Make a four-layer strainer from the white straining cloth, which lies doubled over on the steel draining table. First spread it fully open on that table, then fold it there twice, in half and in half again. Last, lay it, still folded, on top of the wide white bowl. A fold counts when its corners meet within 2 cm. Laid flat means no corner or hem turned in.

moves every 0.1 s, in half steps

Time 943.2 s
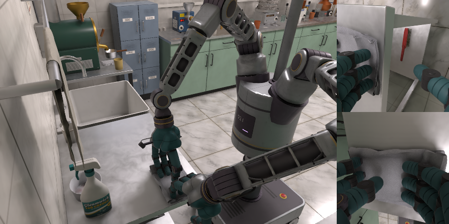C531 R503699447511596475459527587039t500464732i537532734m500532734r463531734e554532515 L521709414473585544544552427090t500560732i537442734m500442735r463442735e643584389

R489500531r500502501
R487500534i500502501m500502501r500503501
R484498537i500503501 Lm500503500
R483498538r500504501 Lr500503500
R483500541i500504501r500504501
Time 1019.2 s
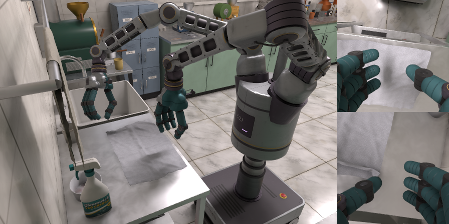C531 R407676536504585447429465439047t500461732i537535735m500536734r463536734e504556605 L507672493499600500556501417055t500543731i537459735m500459734r463459735e586533434

L557496404500466497500
L553496411500468497500
L536496444500480497500
L514496481498492496500
hold
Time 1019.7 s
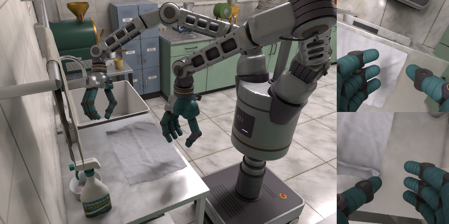C531 R407676536503585447429465439047t500461732i537535735m500536734r463536734e504556605 L516672478499600501571501430055t500543731i537459735m500459734r463459735e600527427

R502498501
hold
R504494498
hold
L501498498
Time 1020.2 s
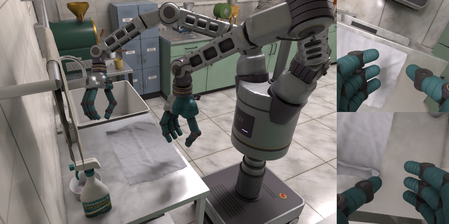C531 R406676536503585447429465439047t500461732i537535735m500536734r463536734e504556605 L516672478501600500571499430055t500543731i537459735m500459734r463459735e598527428

hold
hold
hold
R511496502504514495500t500503500i500497500m500498500r500497500 L517494486502486501500
R520498501509526492500t500508500i500495500m500492500r500495500 L533492471502472501500
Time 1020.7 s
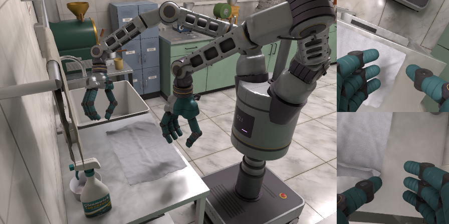C531 R407677536502586448424468443045t500462732i537534735m500535734r463534734e504554605 L517672476500600500576500434055t500543731i537459735m500459734r463459735e599527428

R524496500512532489500t500510500i500494500m500490500 L541492462502466501500
R523498501513532488500t500505500i500494500m500495500r500495500 L543494463500466500500e532486491
R517500502513532488500t500504500i500495500m500496500r500495500 L537494466500468500500e528488492
R517504502513530488500t500502500i500496500r500495500 L533492468500468500500e527488494
R518500500513530488500t500503500i500499500r500500499 L532492469498470499500
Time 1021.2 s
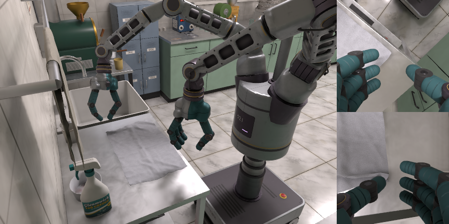C531 R412678537498591458408482466028t500471732i537526735m500527734r463527734e508544599 L526671467499600500592501461055t500543731i537459735m500459734r463459735e610520427

R521502500513530488500t500501500i500499500r500498500 L535494469500472497500
R520502499512530489500r500499500 L531494474501476498500
R518502500512530489500 L528492474500478500500
R516502500513532488500 L525494477498478499500
R516502500513532488500 L523494480498480499500
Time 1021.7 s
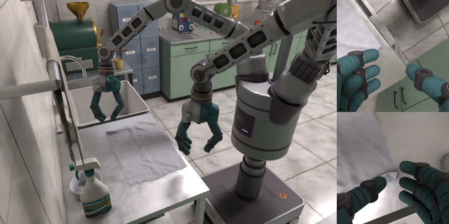C531 R416679537497595468400495494026t500472732i537526735m500526734r463526734e511538590 L533670460500600500598500482055t500543731i537459735m500459734r463459735e617515427

R515504497513530488500 L519496484500484500500
R514504499513530488500 L516496488500488500500
R514504499513530488500 L514496491501492498500
R514506499512530489500e502516446 L508494494501494498500
R514506499511532491500e503512447 L505496497
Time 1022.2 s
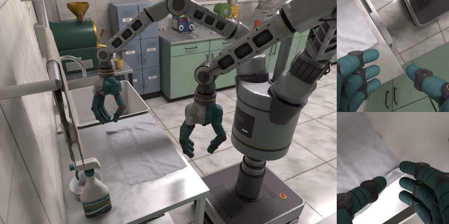C531 R419682537500598478403505523026t500472732i537526735m500526734r463526734e513538578 L536669457500600500600500491055t500543731i537459735m500459734r463459735e620513427

R514506499511532494500
R514506499511532496500
R514508499510534498500
R513506498510534498500
R514506499510534498500
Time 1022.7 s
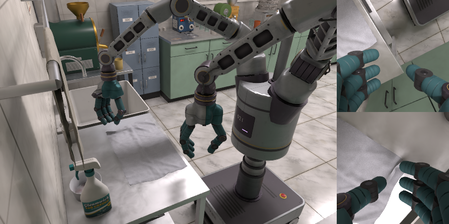C531 R422684537498599486416506553026t500472732i537526735m500526734r463526734e516537568 L536669457500600500600500491055t500543731i537459735m500459734r463459735e620513427

R514510499510532498500
R511510499510532498500
R510510498510534498500
R510510498510534498500
R513510498510534498500
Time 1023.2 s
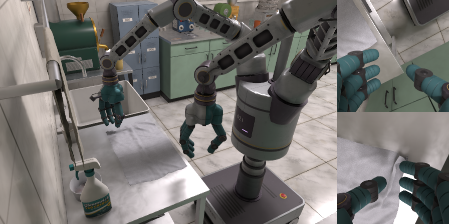C531 R425688537498600495437503577026t500472732i537526735m500526734r463526734e519538557 L536669457500600500600500491055t500543731i537459735m500459734r463459735e620513427

R511510499510534498500
R510510498510534498500
R508512499510530498500
R506506500506518500500
hold
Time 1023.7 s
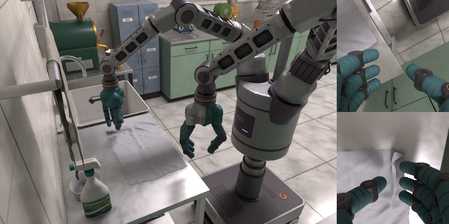C531 R426691537500600501458499591026t500472732i537526735m500526734r463526734e520543548 L536670457500600500600500491055t500543731i537459735m500459734r463459735e620513427

R502496501
hold
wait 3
R502498501
L500498503
hold
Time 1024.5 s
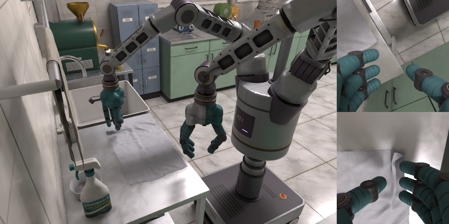C531 R426691537499600501457499590026t500472732i537526735m500526734r463526734e520543548 L536670457500600500600500491055t500543731i537459735m500459734r463459735e620513427

hold
hold
R503508500
R503522500
R504530498
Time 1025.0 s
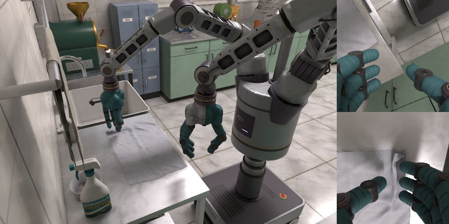C531 R426695537500600501457499590026t500472732i537526735m500526734r463526734e520544547 L536670457500600500600500491055t500543731i537459735m500459734r463459735e620513427

R501526498
R501520498
R502516501
R503514503
R503512503
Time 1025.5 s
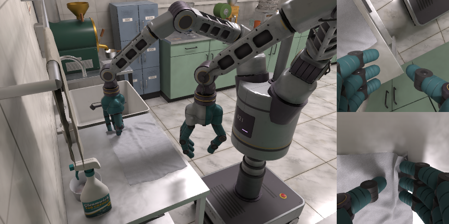C531 R426701536500600501457499590026t500472732i537526735m500526734r463526734e518548547 L536670457500600500600500491055t500543731i537459735m500459734r463459735e620513427

R502508501
R502508501
hold
Rt500499501
hold
Rt500498501
Rt500494501i500504500m500503500r500503500
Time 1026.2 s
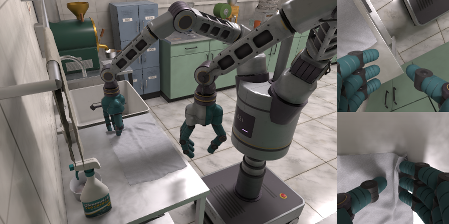C531 R426701536499600501457499590025t500473731i537526734m500526734r463526734e518549547 L536670457500600500600500491055t500543731i537459735m500459734r463459735e620513427

R503508503t500487501i500511500m500510500r500509500
Rt500479501i500519500m500518500r500514500
R504508501t500473501i500524500m500523500r500518500
Rt500475501i500520500m500520500r500516501
Rt500480501i500514500m500514500r500512501
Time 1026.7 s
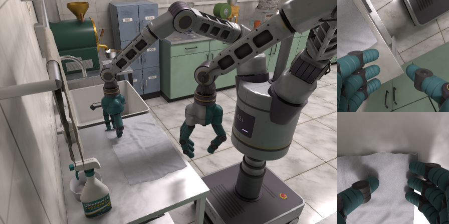C531 R426701536499600501457499590066t500453731i537548734m500547734r463543734e517549547 L536670457500600500600500491055t500543731i537459735m500459734r463459735e620513427

Rt500485501i500508500r500508500
R503508503t500499501i500501500m500499500r500501500
R502508504t500508500i500495500m500493500r500497500
R502506507t500514499i500491500m500490500r500493500
R501506508
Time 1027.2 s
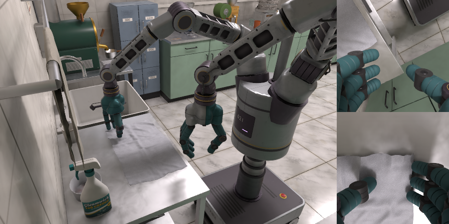C531 R426701537500600500457500590068t500452731i537549734m500549734r463543734e517549548 L536670457500600500600500491055t500543731i537459735m500459734r463459735e620513427

R501506508
R501506508t500506500i500496500m500496500r500496500
R501506508t500502500
R501506508t500500501r500499500
R501506508
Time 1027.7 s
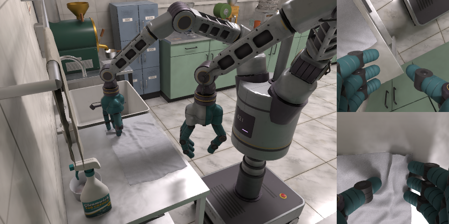C531 R425701538499600501457499590054t500461730i537543734m500542734r463537733e517549548 L536670457500600500600500491055t500543731i537459735m500459734r463459735e620513427

R499506510r500500501
R499506510t500498501
R499506510r500501501
R499506510
R501506511
